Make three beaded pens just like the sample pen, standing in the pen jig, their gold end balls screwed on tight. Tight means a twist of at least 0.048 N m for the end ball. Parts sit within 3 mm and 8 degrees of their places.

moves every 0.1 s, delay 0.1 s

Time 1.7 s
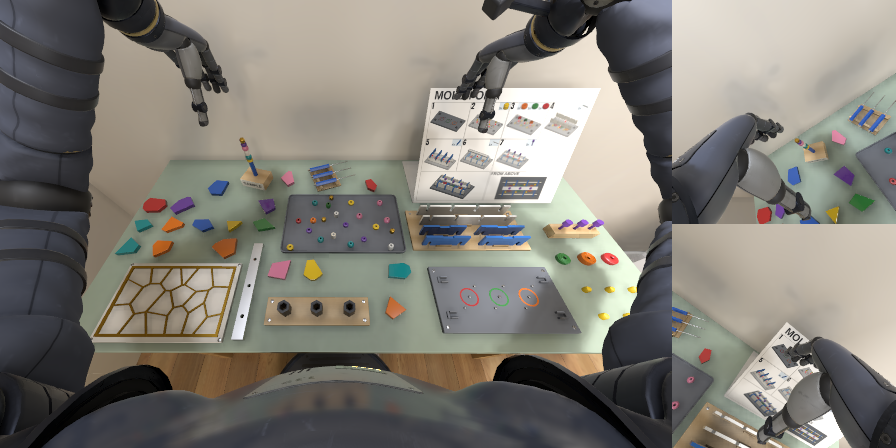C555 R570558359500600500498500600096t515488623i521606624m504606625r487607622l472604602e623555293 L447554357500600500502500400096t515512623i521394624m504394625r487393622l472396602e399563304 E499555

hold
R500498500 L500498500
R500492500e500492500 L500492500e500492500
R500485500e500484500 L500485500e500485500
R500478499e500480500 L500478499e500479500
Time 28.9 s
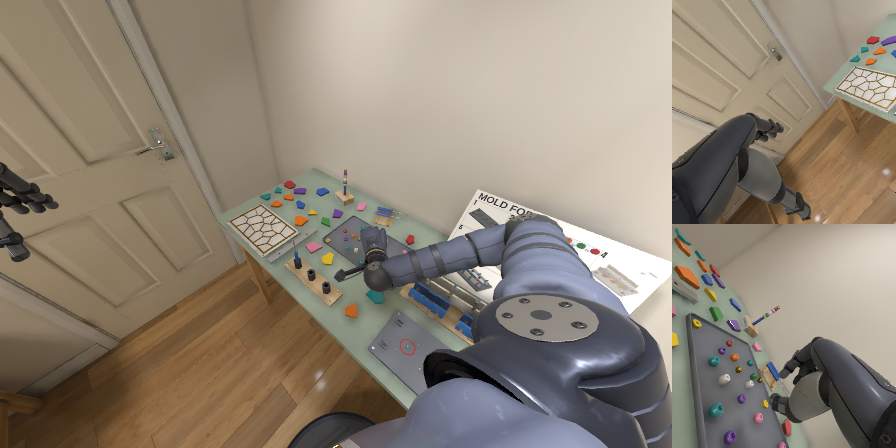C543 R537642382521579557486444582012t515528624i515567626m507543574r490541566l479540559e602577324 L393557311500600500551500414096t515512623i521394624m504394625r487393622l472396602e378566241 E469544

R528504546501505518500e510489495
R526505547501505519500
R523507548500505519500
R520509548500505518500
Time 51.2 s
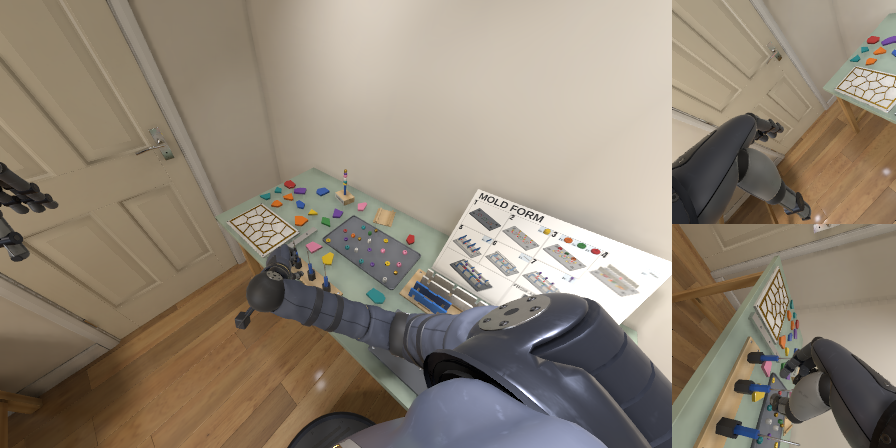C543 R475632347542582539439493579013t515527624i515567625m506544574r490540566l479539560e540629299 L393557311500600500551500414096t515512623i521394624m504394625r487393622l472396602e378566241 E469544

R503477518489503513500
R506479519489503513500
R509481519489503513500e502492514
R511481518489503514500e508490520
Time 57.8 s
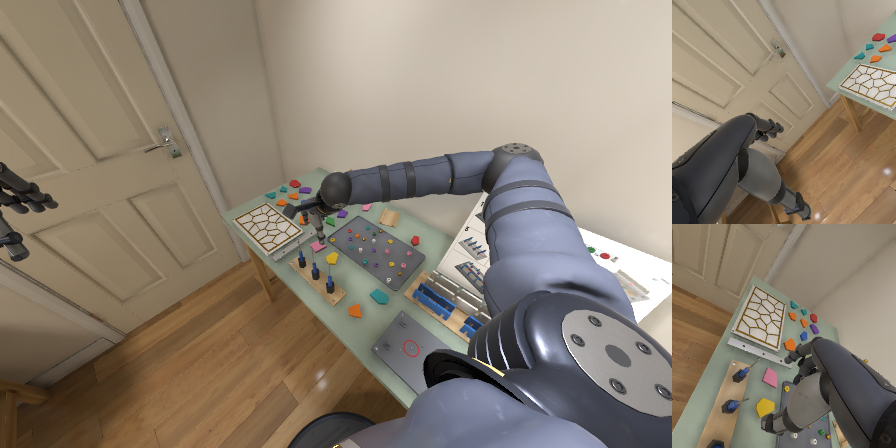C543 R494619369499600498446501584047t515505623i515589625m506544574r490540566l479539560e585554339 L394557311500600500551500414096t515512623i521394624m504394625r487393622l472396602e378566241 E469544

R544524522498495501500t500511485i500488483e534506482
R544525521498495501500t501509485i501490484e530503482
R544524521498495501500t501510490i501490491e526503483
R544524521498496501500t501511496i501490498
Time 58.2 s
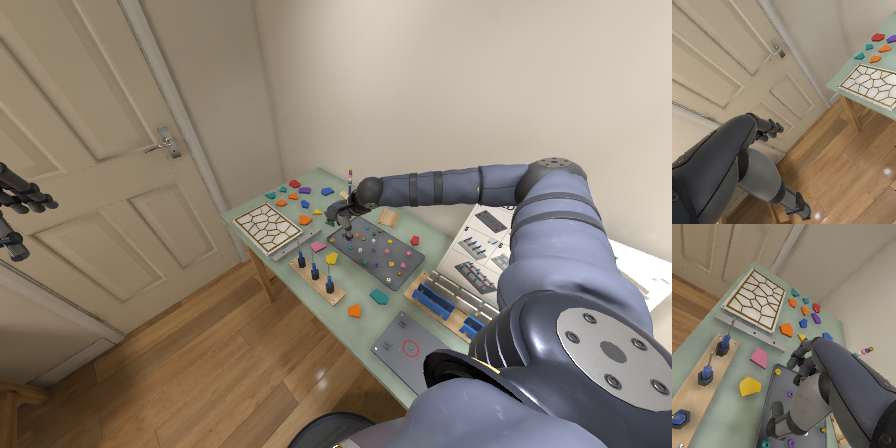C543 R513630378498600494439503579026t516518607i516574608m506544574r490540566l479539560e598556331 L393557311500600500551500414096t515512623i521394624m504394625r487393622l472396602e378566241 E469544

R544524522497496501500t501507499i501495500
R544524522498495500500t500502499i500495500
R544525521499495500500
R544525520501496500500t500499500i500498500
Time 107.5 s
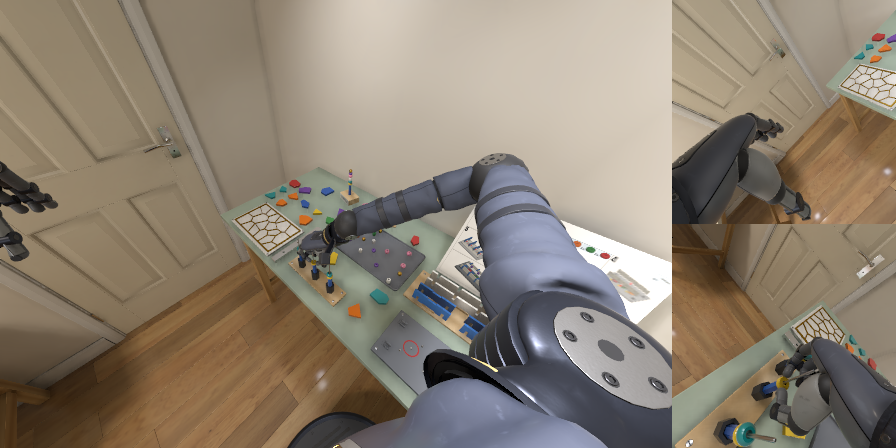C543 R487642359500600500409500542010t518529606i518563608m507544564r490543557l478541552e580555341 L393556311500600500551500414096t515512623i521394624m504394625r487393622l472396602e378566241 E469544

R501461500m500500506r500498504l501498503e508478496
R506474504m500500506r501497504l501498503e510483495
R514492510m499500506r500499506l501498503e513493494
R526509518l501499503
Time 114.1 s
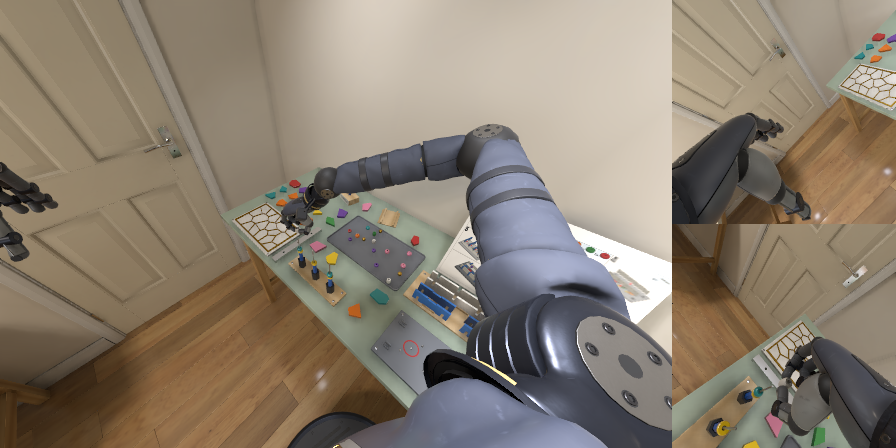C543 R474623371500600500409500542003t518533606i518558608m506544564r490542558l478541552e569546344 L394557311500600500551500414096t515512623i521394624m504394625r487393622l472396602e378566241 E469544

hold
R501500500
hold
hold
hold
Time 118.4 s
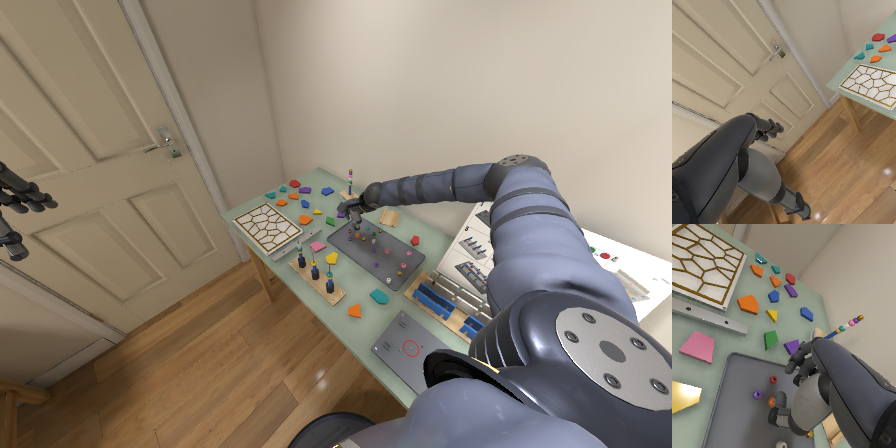C543 R523646406500600500465500594016t518526607i517568608m506544574r490541566l478539559e585558339 L393556311500600500551500414096t515512623i521394624m504394625r487393622l472396602e378566241 E469544

R536523527501518500500
R529522521501514500500
R519517514501510500500
R509509507500506499500
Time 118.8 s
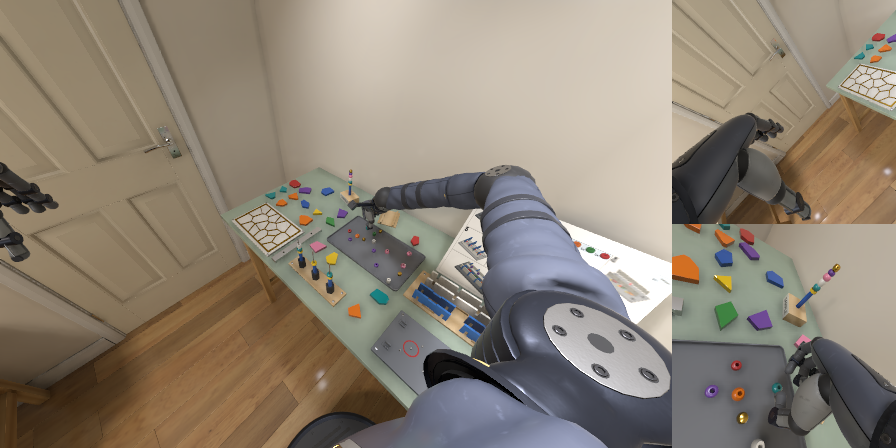C543 R537657417500600500489500599016t518526607i517568608m506544574r490541566l478539559e582564339 L393557311500600500551500414096t515512623i521394624m504394625r487393622l472396602e378566241 E469544

R503502502500502499500
hold
R499500499
R500502499
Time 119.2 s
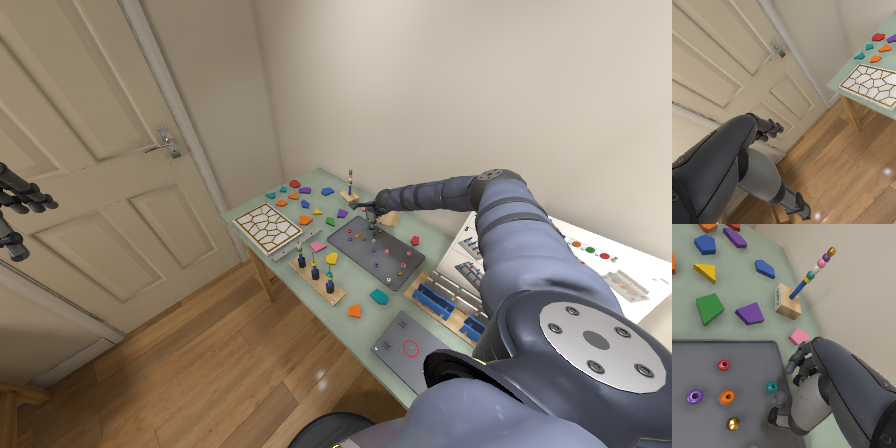C543 R538657417500600500491500600016t518526607i517568608m506544574r490541566l478539559e581565340 L393557311500600500551500414096t515512623i521394624m504394625r487393622l472396602e378566241 E469544

R499510500
R499518501501500501500
R499519501
R500515500
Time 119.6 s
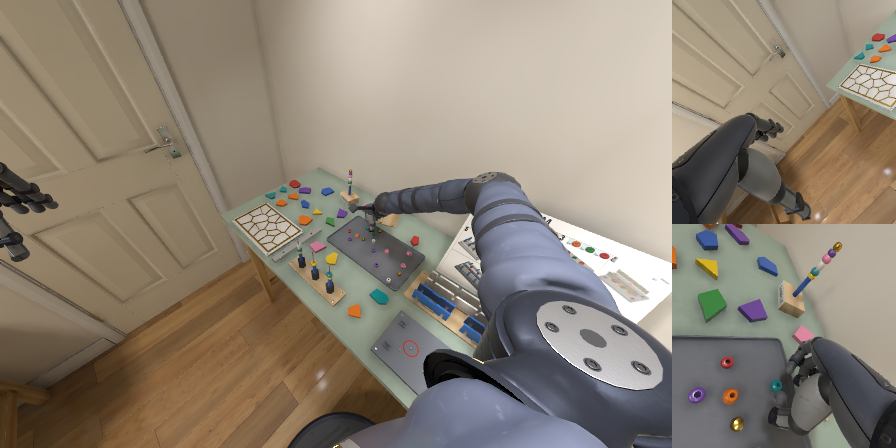C543 R538663417500600500491500600016t518526607i517568608m506544574r490541566l478539559e579568340 L393557311500600500551500414096t515512623i521394624m504394625r487393622l472396602e378566241 E469544

R499508500
hold
R501500500
hold
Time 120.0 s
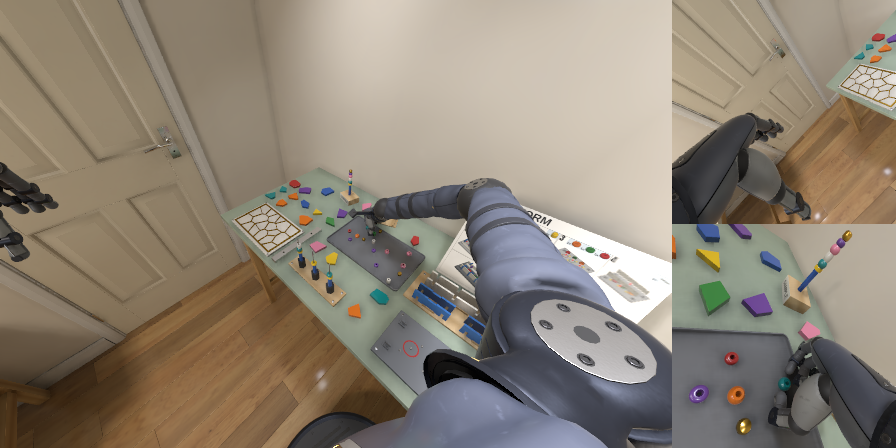C543 R538666418500600501491499600016t518526607i517568608m506544574r490541566l478539559e578570340 L393557311500600500551500414096t515512623i521394624m504394625r487393622l472396602e378566241 E469544

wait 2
Rt500505500i501495500
hold
Ri501495500
Rt500502500i500495500
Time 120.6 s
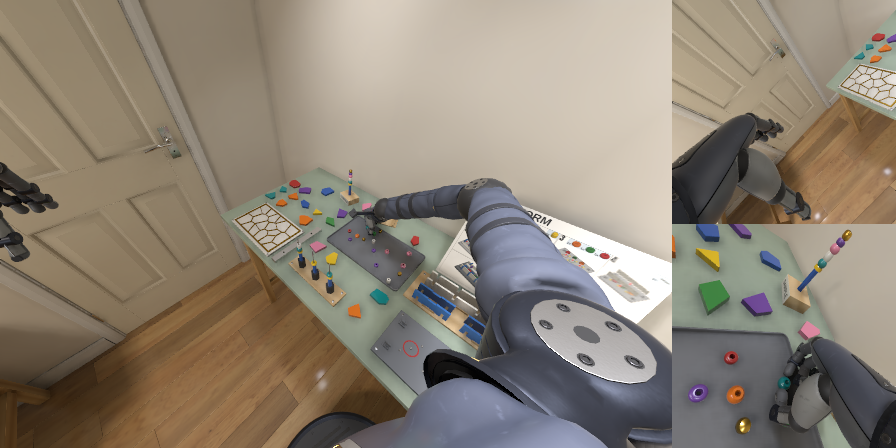C543 R538666418500600501491499600009t518530607i518563608m506544574r490541566l478539559e578570340 L393557311500600500551500414096t515512623i521394624m504394625r487393622l472396602e378566241 E469544

Ri500495500
Rt500502500i500495500
Rt500499499i500499499
Rt500502498i500498498m500500497r500500498l501500498
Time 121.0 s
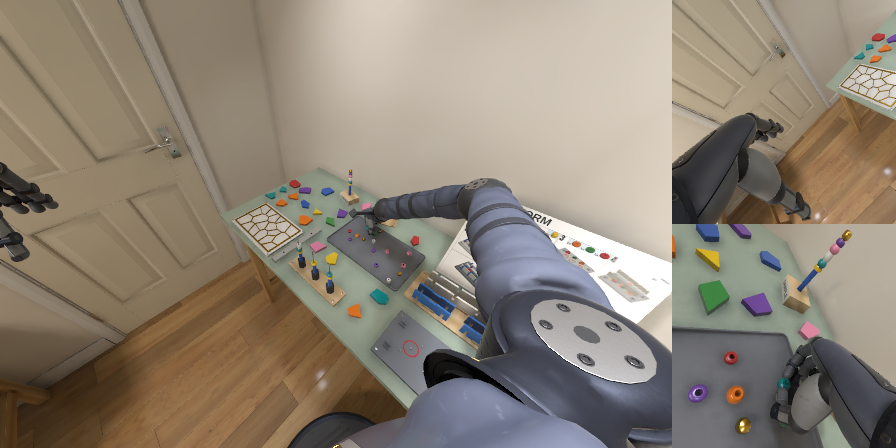C543 R538666418500600501491499600006t518531607i518560608m506544574r490541566l478539559e578570340 L393557311500600500551500414096t515512623i521394624m504394625r487393622l472396602e378566241 E469544

Rr500500497
Rt501504499i501497499m500500497l501500497
Rt500503499i501496498m500500497r500500497
Rm500500497l500500498
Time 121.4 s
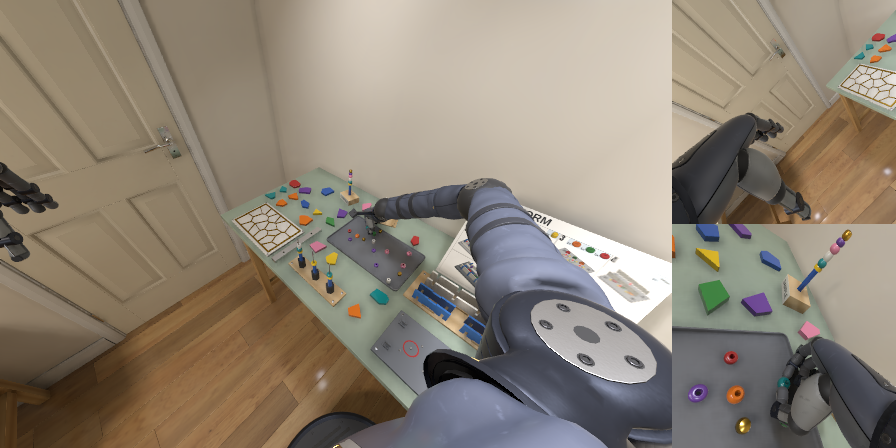C543 R538666418500600501491499600005t518532606i518560608m506544570r491540563l479539556e578570340 L393557311500600500551500414096t515512623i521394624m504394625r487393622l472396602e378566241 E469544

Ri500495498m500500497r499500497l500500498
Rm500500497r499500497l500500498
hold
Ri501495498m500500497r500501498l500501498
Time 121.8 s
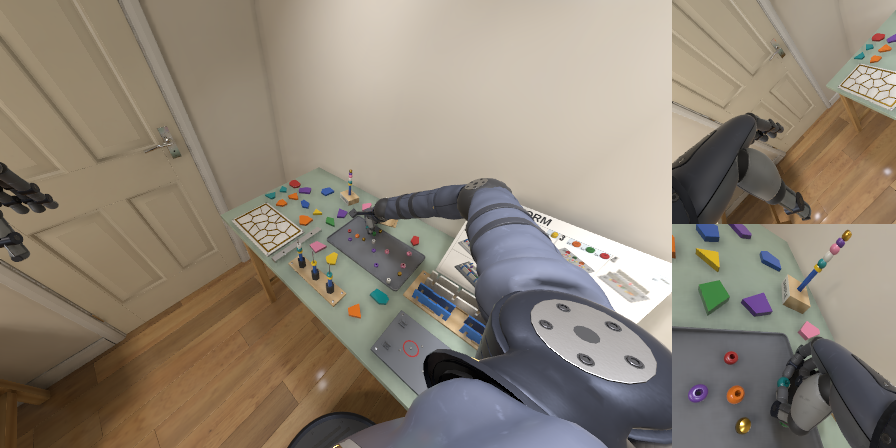C543 R538666418500600501491499600005t518532606i518560608m506544567r490540559l479539554e578570340 L393557311500600500551500414096t515512623i521394624m504394625r487393622l472396602e378566241 E469544

hold
R500494499e500493502
R499484499r500501499l500501499e505486500
R493474493
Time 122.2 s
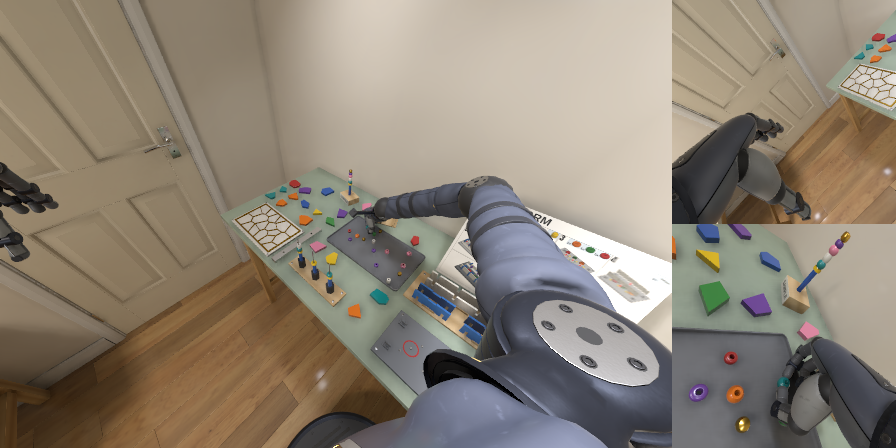C543 R538661417500600501491499600005t518532606i518560608m506544565r490542558l478541552e579567340 L394557311500600500551500414096t515512623i521394624m504394625r487393622l472396602e378566241 E469544

R485469482
R477468472
R472469467
R469472464
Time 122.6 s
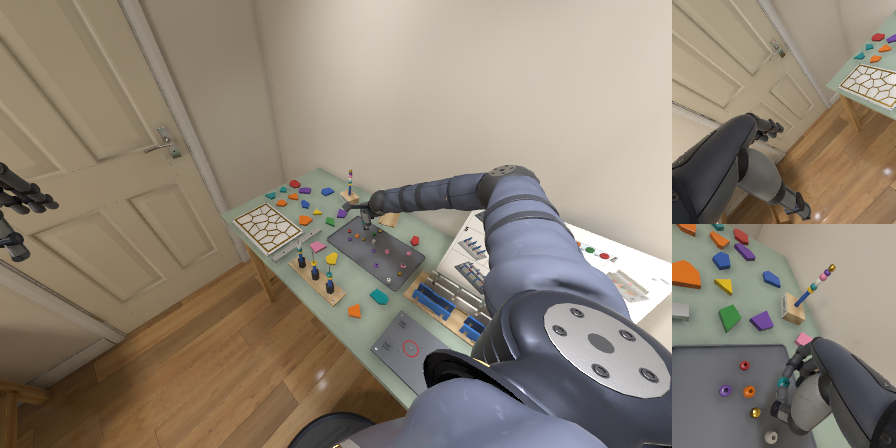C543 R529649407500600501491499600005t518533606i518560608m506544565r490542557l478541552e586561338 L393557311500600500551500414096t515512623i521394624m504394625r487393622l472396602e378566241 E469544

R467474463e502488500
R467475462
R467475461
R467476461
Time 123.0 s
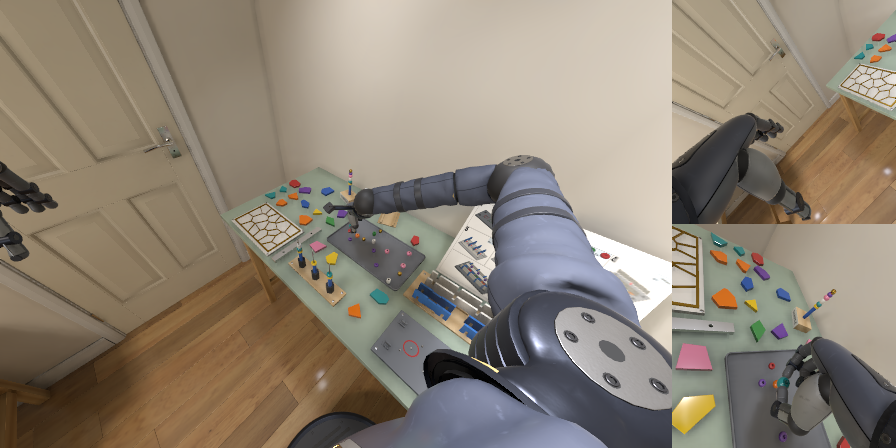C543 R515638391500600501491499600005t518533606i518560608m506544565r490542557l478541552e586556338 L393556311500600500551500414096t515512623i521394624m504394625r487393622l472396602e378566241 E469544

R467477461e487491507
R467478461e483490507
R466478461e477490509
R466479461
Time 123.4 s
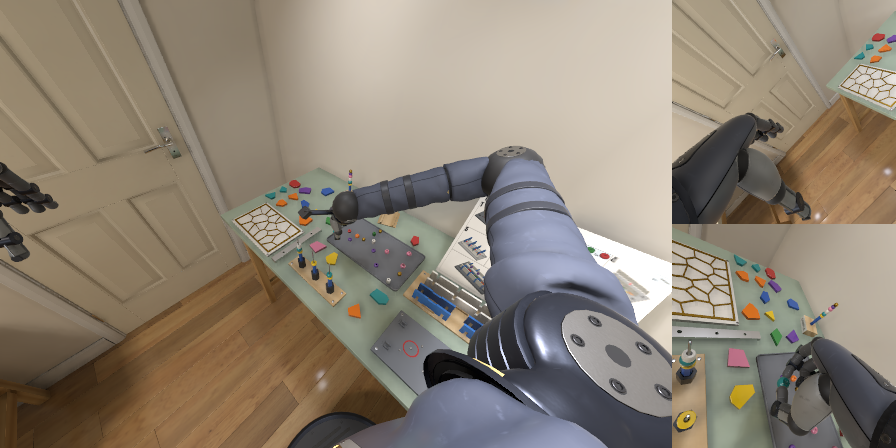C543 R501628374500600501491499600005t518533606i518560608m506544565r490542557l478541552e579553341 L393556311500600500551500414096t515512623i521394624m504394625r487393622l472396602e378566241 E469544

R466479462
R472486466
R478492474
R486498484e484496504
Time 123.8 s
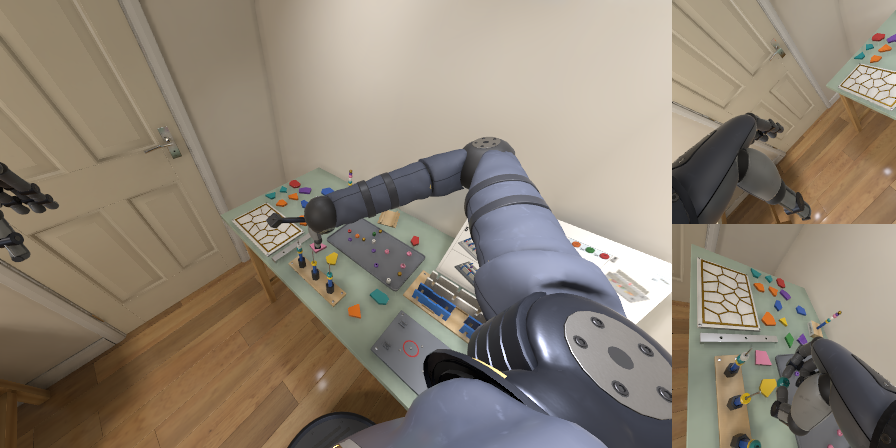C543 R489622360500600501491499600005t518533606i518560608m506544565r490542557l478541552e569551344 L394557311500600500551500414096t515512623i521394624m504394625r487393622l472396602e378566241 E469544

Re492497502
R499500499499500500500
hold
hold
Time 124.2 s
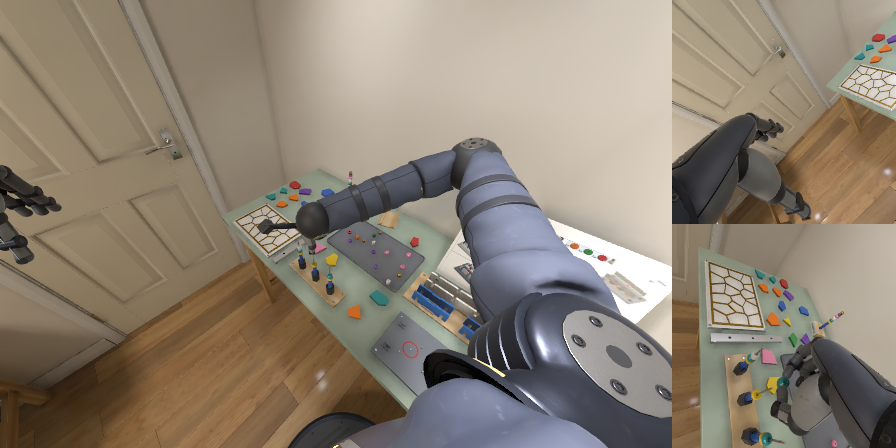C543 R487624358500600500491500600005t518533606i518560608m506544565r490542557l478541552e566552345 L393558311500600500551500414096t515512623i521394624m504394625r487393622l472396602e378567241 E469544

hold
R500508501
R500515501
R501516500t499501500i501494497
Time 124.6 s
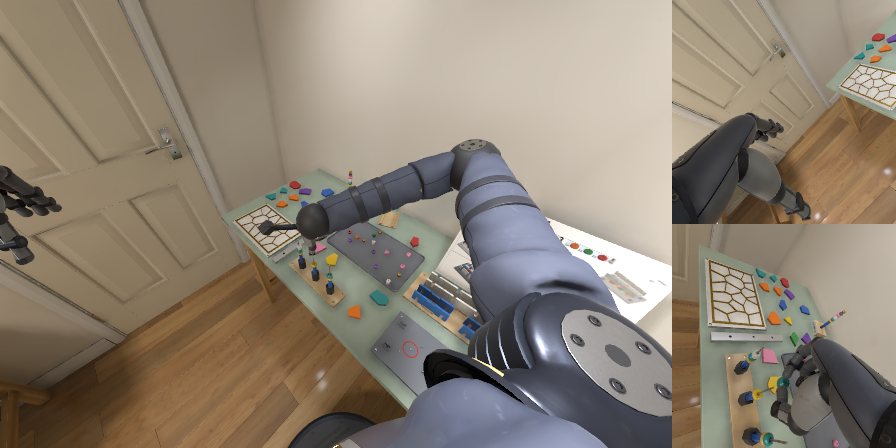C543 R487627359500600500491500600005t518533606i518560608m506544565r490542557l478541552e566554345 L393558311500600500551500414096t515512623i521394624m504394625r487393622l472396602e378567241 E469544

R500512500
R500513500
R500515500
R500521500
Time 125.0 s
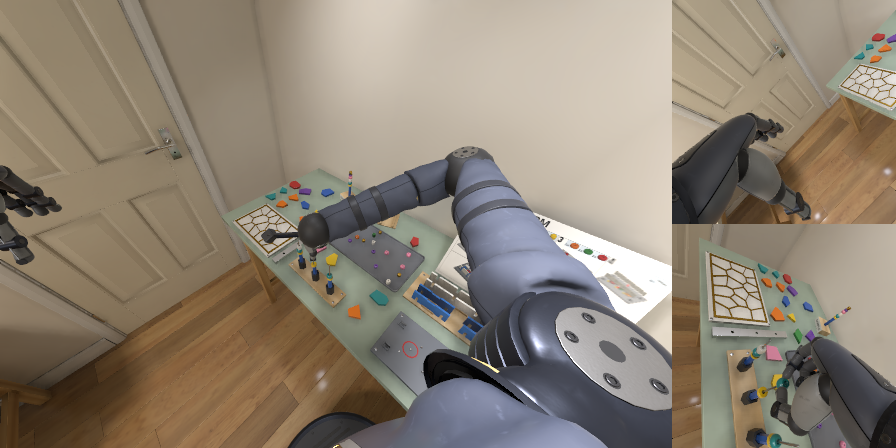C543 R487634359500600500491500600005t518532607i518559608m506544565r490542557l478541552e565557345 L393558311500600500551500414096t515512623i521394624m504394625r487393622l472396602e378567241 E469544

R500525500e493509501
R501527499
R500522500
R500513499
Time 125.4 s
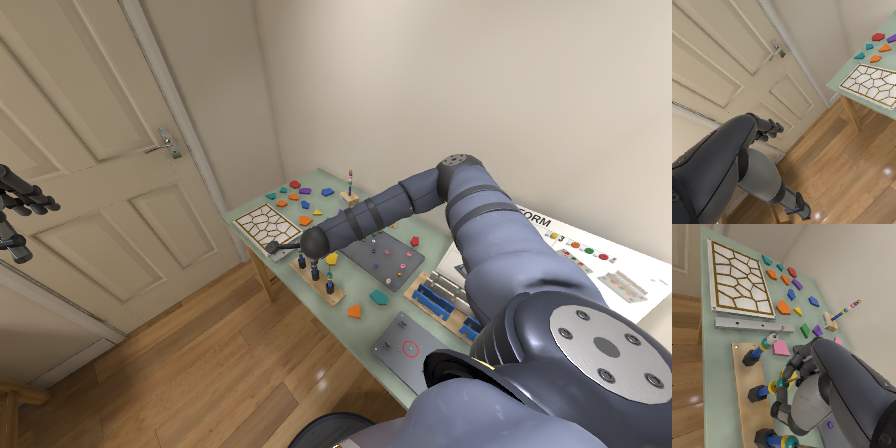C543 R487643359500600500491500600005t518532607i518559608m506544565r490542557l478541552e563561345 L393558311500600500551500414096t515512623i521394624m504394625r487393622l472396602e378566241 E469544

hold
R501500500
R500500500
Ri501496498
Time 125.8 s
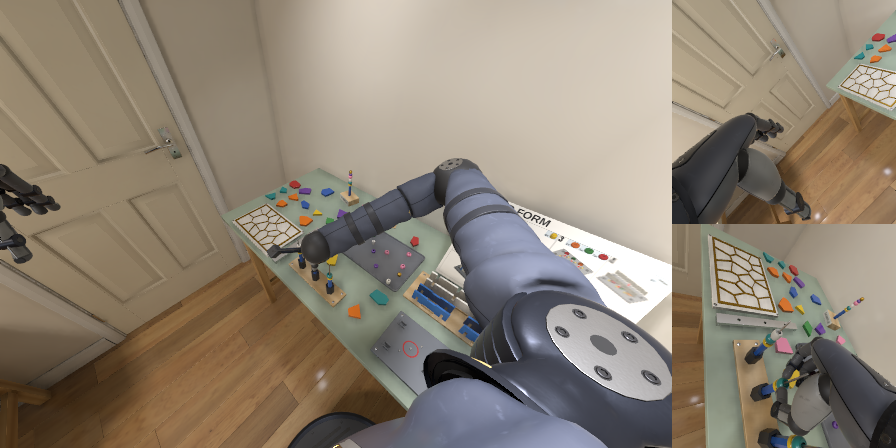C543 R487644359500600500491500600005t518532607i518559608m506544565r490542557l478541552e563562345 L393558311500600500551500414096t515512623i521394624m504394625r487393622l472396602e378566241 E469544

R500501500t500501499i500499499
Rt500499500i500501500
Rt500497500i500502500
R500497500t500496500i500503500
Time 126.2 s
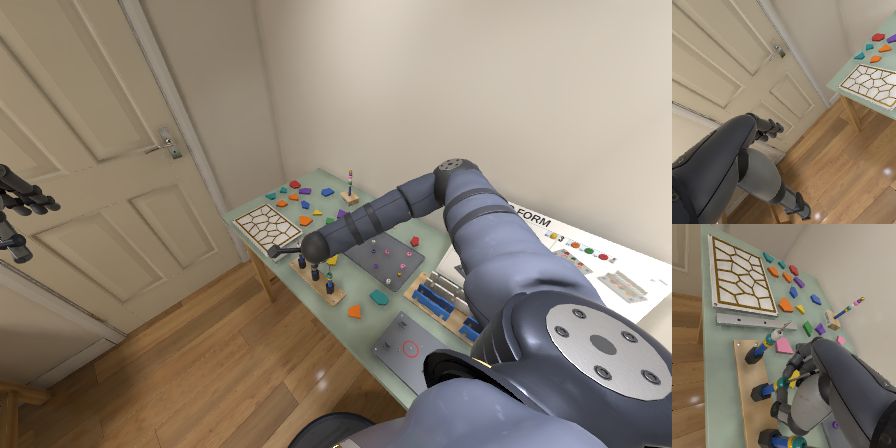C543 R487644359500600500491500600007t518531607i518561608m506544565r490542557l478541552e563562345 L393558311500600500551500414096t515512623i521394624m504394625r487393622l472396602e378566241 E469544

R500487500t500495500i500504500
R500475500t499498500i499505500m500499504r500500503l500499502
R500468500m500500506r500500504l501498505
R501468500m500500506r500499503e506481500
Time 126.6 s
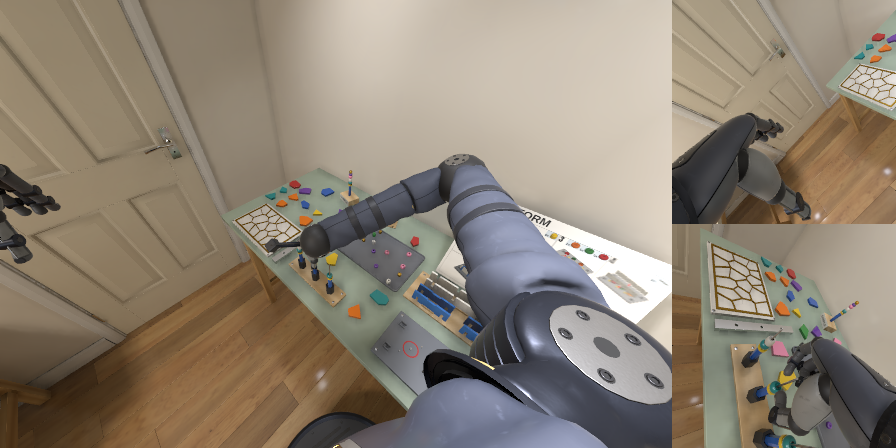C543 R487633359499600500491500600013t517527607i517566608m506544569r490542561l479539555e565558345 L393558311500600500551500414096t515512623i521394624m504394625r487393622l472396602e378566241 E469544

R506478505500498500500m500500505r500500502l500500503
R514492510500496500500m500500504r500500502l500500503
R525505518500494500500r500500502l500500502
R533512524500492500500r500500502l500500502
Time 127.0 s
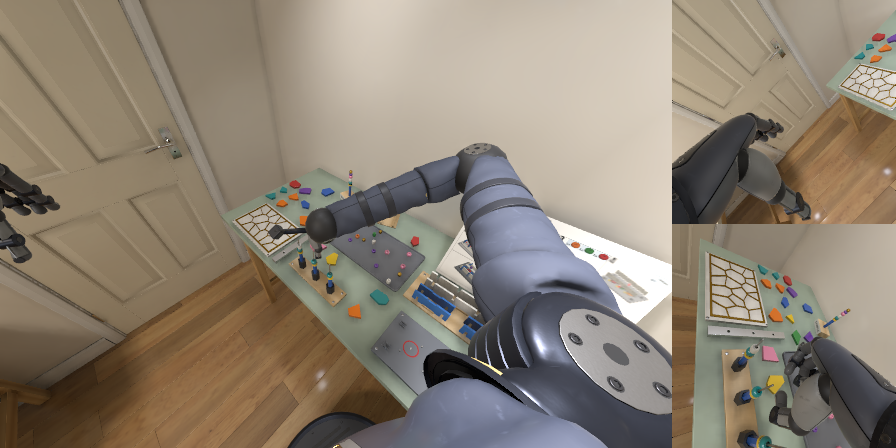C543 R495631364500600500484500599013t517527607i517567608m506544574r490541563l478539558e573554343 L394557311500600500551500414096t515512623i521394624m504394625r487393622l472396602e378566241 E469544

R538517527500490500500r500500502e538501486
R538518528500490500500
R538518528500490500500r500499501
R538520528500490500500r500499501
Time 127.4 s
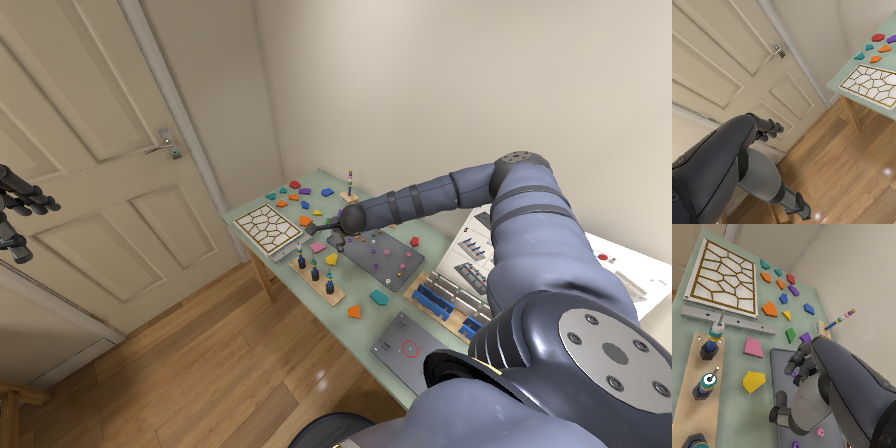C543 R509638375500600500471500596013t517527607i517567608m506544574r490541565l478539559e589556337 L393558311500600500551500414096t515512623i521394624m504394625r487393622l472396602e378567241 E469544

R538519528501490500500l501500500
R538519528501490500500e518499489
R538521528500490500500
R537521528500490500500
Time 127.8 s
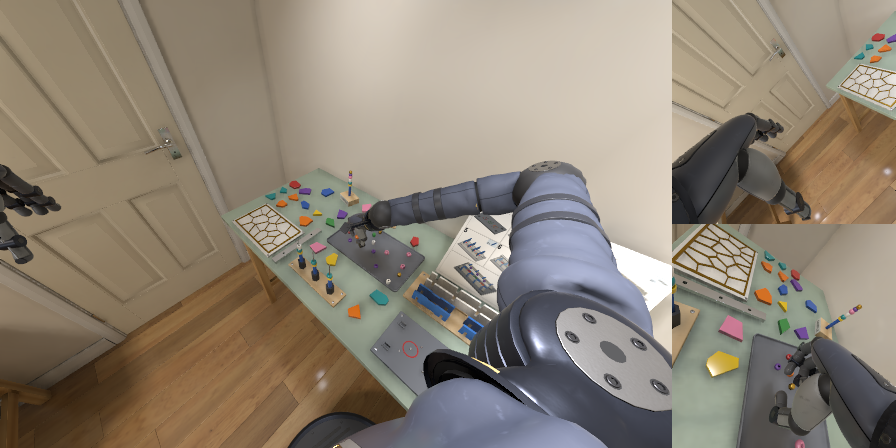C543 R527649388500600500455500589013t517527607i517567608m506544574r490540566l479539559e596557332 L393558311500600500551500414096t515512623i521394624m504394625r487393622l472396602e378567241 E469544

R536522526500490500500e505507496
R533521524500490500500e502510498
R526519519500492501500e499511500
R517515513501494501500e497507501
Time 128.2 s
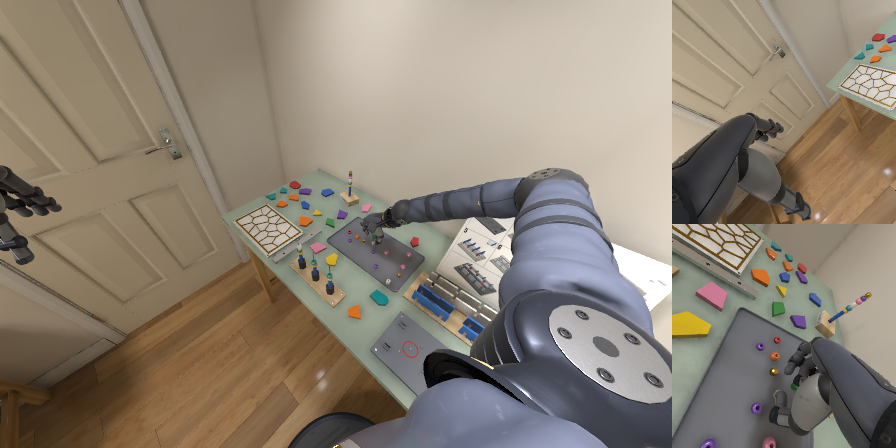C543 R539657397500600499445501583013t517527607i517567608m506544574r490540566l479539559e597560331 L393558311500600500551500414096t515512623i521394624m504394625r487393622l472396602e378567241 E469544

R508508506501497500500e497504502
hold
R500500500
hold
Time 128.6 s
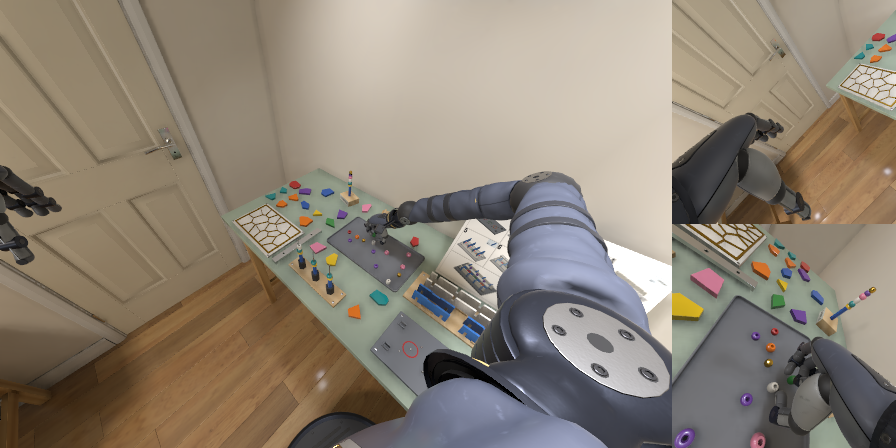C543 R541659399500600500443500582013t517527607i517567608m506544574r490540566l479539559e597561332 L393558311500600500551500414096t515512623i521394624m504394625r487393622l472396602e378567241 E469544

R500500500
R500501500
R499507500
R499513500e497512501
R500515500
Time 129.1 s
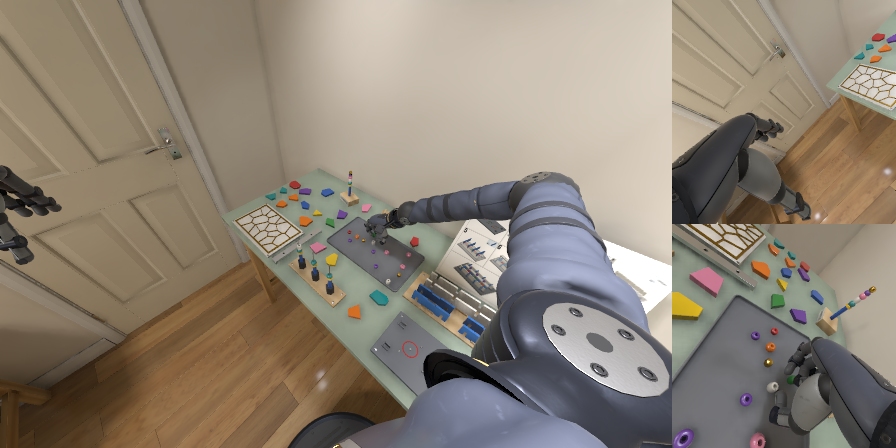C543 R541661399500600500442500582013t517527607i517567608m506544574r490540566l479539559e596563332 L393558311500600500551500414096t515512623i521394624m504394625r487393622l472396602e378567241 E469544

R501514499
R500511500
R499510500
hold
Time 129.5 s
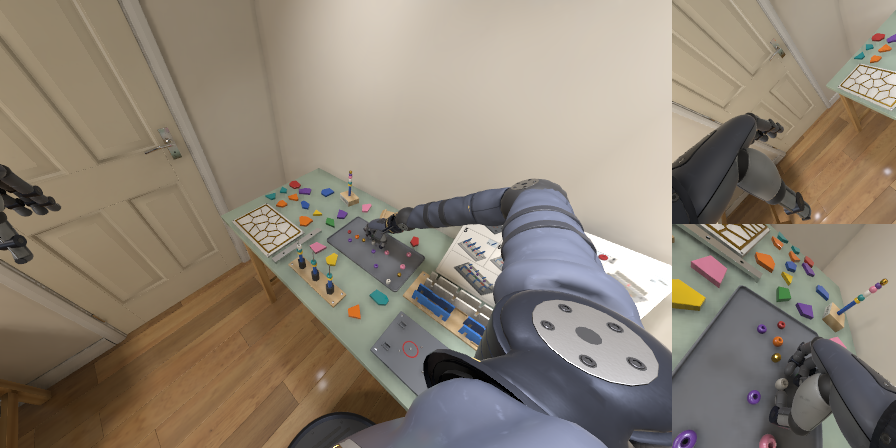C543 R541666398500600500443500582013t517527607i517567608m506544574r490540566l479539559e594566333 L393558311500600500551500414096t515512623i521394624m504394625r487393622l472396602e378567241 E469544

R500502500
hold
hold
Rt501505500i501495500
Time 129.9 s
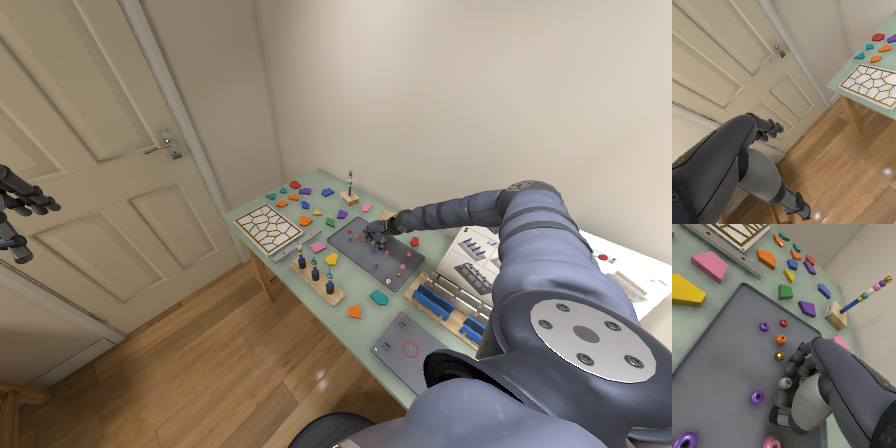C543 R541667398500600500443500582013t517527607i517567608m506544574r490540566l479539559e593567333 L393558311500600500551500414096t515512623i521394624m504394625r487393622l472396602e378567241 E469544

hold
Ri500495500
Ri501495500
Rt500501500i501495500
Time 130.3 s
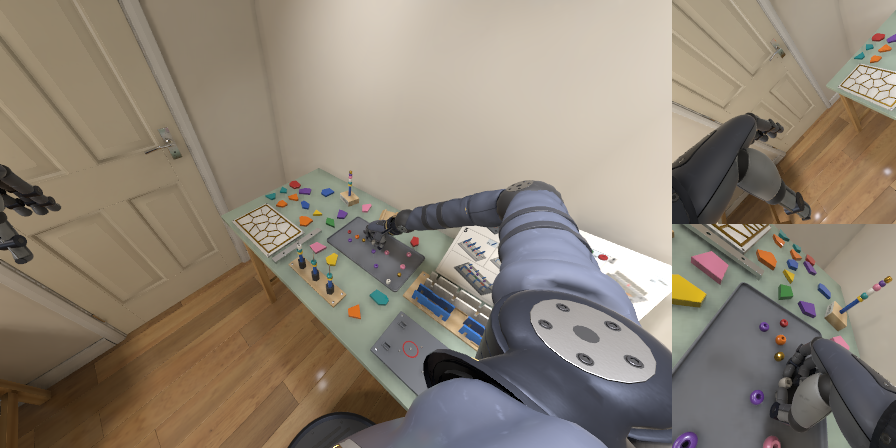C543 R541667398500600500443500582005t518532607i518560608m506544574r490540566l479539559e593567333 L393558311500600500551500414096t515512623i521394624m504394625r487393622l472396602e378567241 E469544

Rt500502500i501495500
Rt500499499i500499499
Rt500502498i500497498m500500498r500500499l500500499
Rt500503497m500500497r500500497l500500497
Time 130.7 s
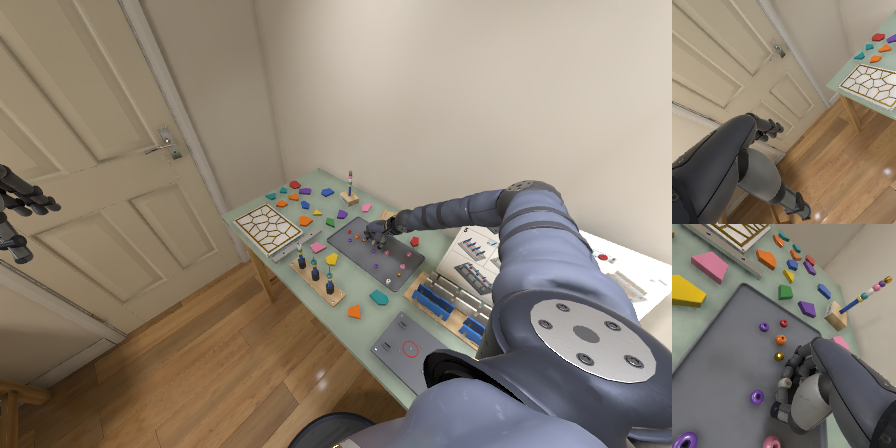C543 R541667398500600500443500582005t518531606i519558608m506544574r490540565l479539559e593567333 L393558311500600500551500414096t515512623i521394624m504394625r487393622l472396602e378567241 E469544

Rt500505498i500496498m500500497
Rm500500497r500500497l501500497
Rm500500497r500500497
Rm500500497l500501498
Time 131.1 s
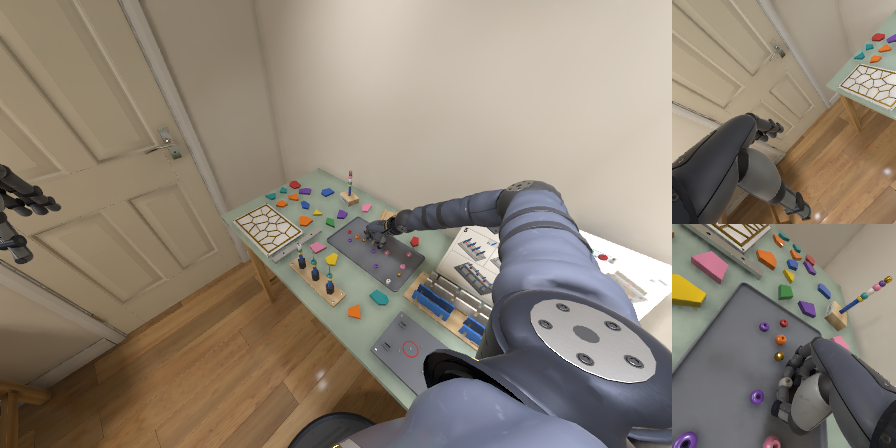C543 R541667398500600500443500582003t518534606i518558608m507544569r490540561l479540555e593567333 L393558311500600500551500414096t515512623i521394624m504394625r487393622l472396602e378567241 E469544

Ri501495498m500500497r500500497l500500498
hold
R500498500t500502499m500500497r500501498l500501498
R500488499
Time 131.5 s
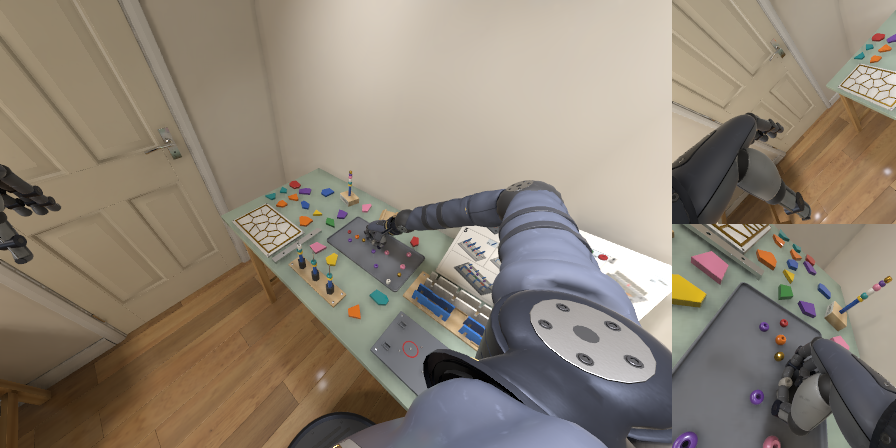C543 R541667398500600500443500582003t518534606i518558608m507544566r490540559l479540553e594566333 L393558311500600500551500414096t515512623i521394624m504394625r487393622l472396602e378567241 E469544

R497477497
R487469490500501500500m500501499r499501499
R475465482500503500500
R467465476500504500500
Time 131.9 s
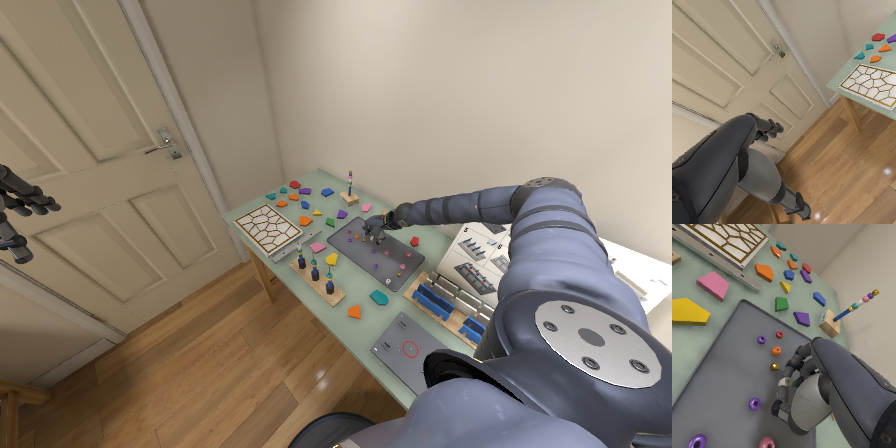C543 R534653393500600500445500584003t518534606i518558608m507545564r490542557l478541552e599563330 L393558311500600500551500414096t515512623i521394624m504394625r487393622l472396602e378567241 E469544

R463468473500504500500
R461471471500503500500e498494502
R461472471499503500500e491494507
R460472471499503500500e488496509
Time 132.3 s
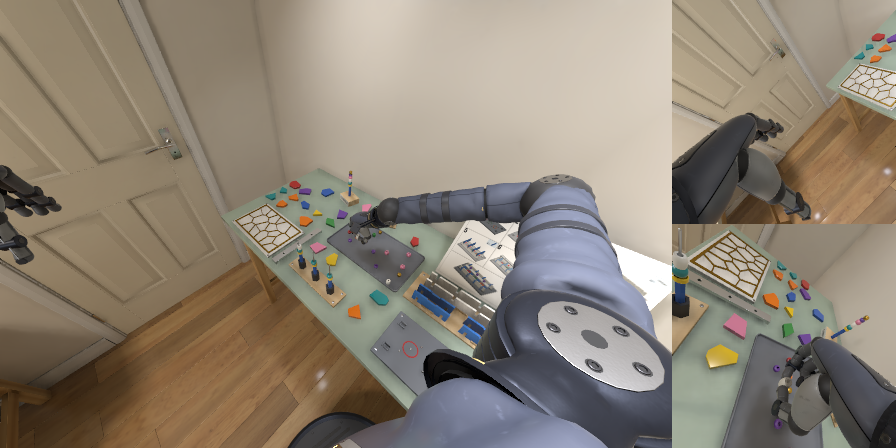C543 R519642383500600500449499586003t518534606i518558608m507545564r490542557l478541552e599561330 L393558311500600500551500414096t515512623i521394624m504394625r487393622l472396602e378567241 E469543

R459474470500503499500e485498511
R459474469500504500500e479496514
R459475469499504500500
R459476470499503500500
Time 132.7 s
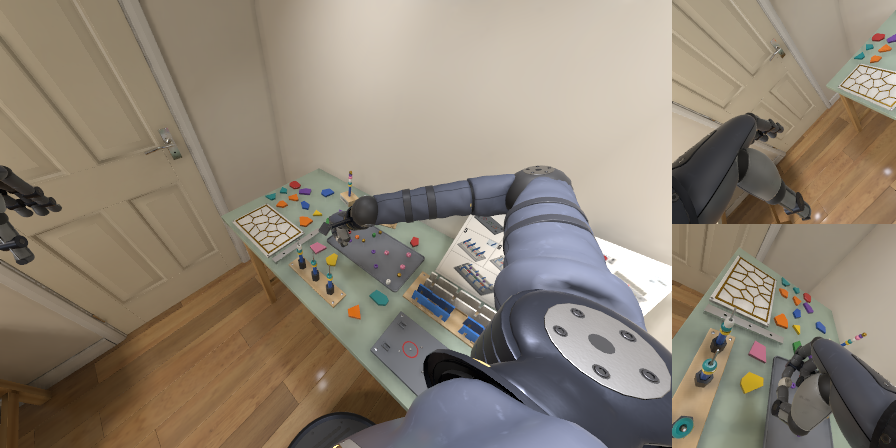C543 R500629368500600500454500589003t518534606i518558608m507545564r490542557l478541552e590559336 L393558311500600500551500414096t515512623i521394624m504394625r487393622l472396602e378567241 E469544

R461479471500503500500
R468486476500503500500
R477493483
R488498491
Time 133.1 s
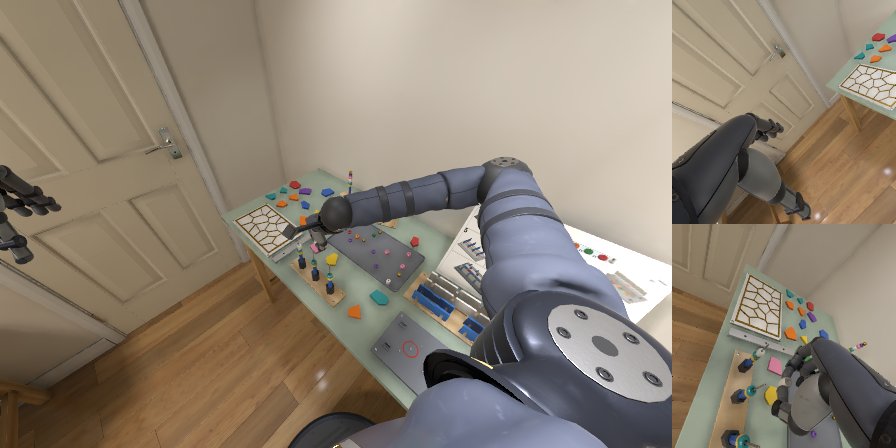C543 R488624359500600500457500590003t518534606i518558608m507545564r490542557l478541552e579559341 L394558311500600500551500414096t515512623i521394624m504394625r487393622l472396602e378567241 E469544

hold
hold
hold
hold
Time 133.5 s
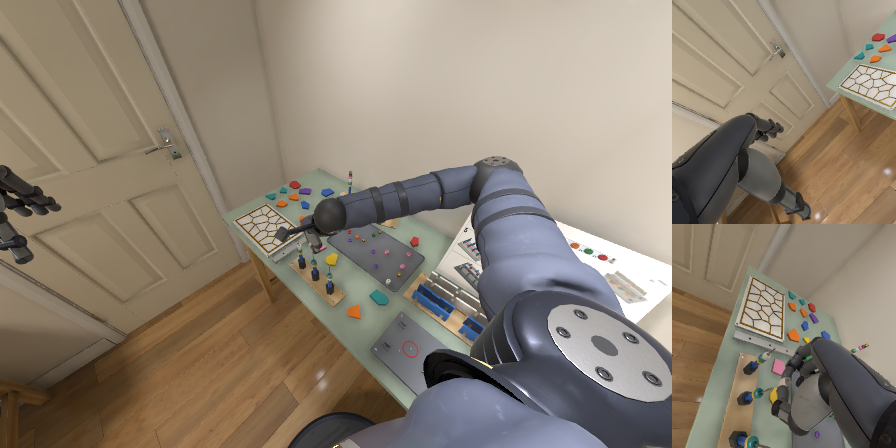C543 R487624359500600500457500590003t518534606i518558608m507545564r490542557l478541552e577559342 L393558311500600500551500414096t515512623i521394624m504394625r487393622l472396602e378567241 E469544

hold
R500507500
R500514500
R500514500e496502501
R501511500e497502500
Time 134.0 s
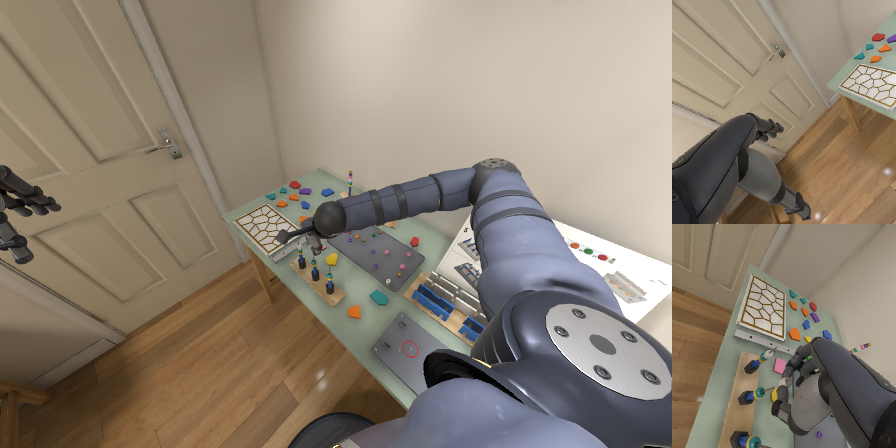C543 R487628359500600500457500590003t518534606i518558608m507545564r490542557l478541552e577561342 L393558311500600500551500414096t515512623i521394624m504394625r487393622l472396602e378567241 E469544

R500509500e498504500
R500511499
R500516500
R500520500
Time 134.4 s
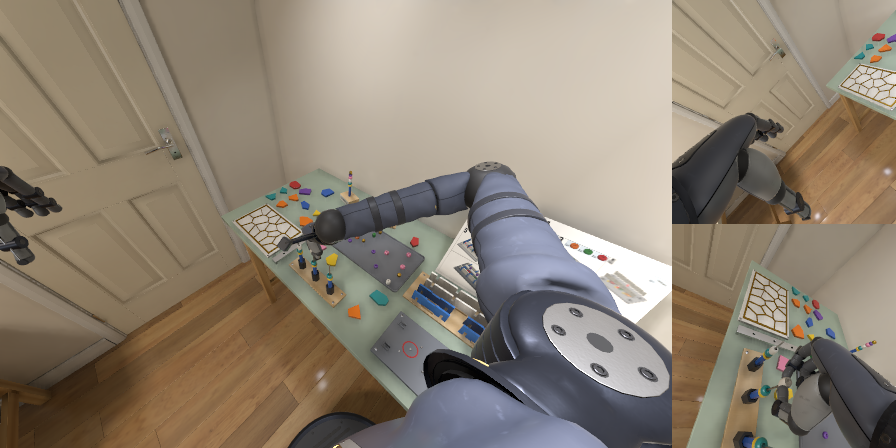C543 R487633359500600500457500590003t518534606i518558608m507545564r490542557l478541552e576563342 L393558311500600500551500414096t515512623i521394624m504394625r487393622l472396602e378567241 E469544

R500522499
R500519499
R500511500
R500504500
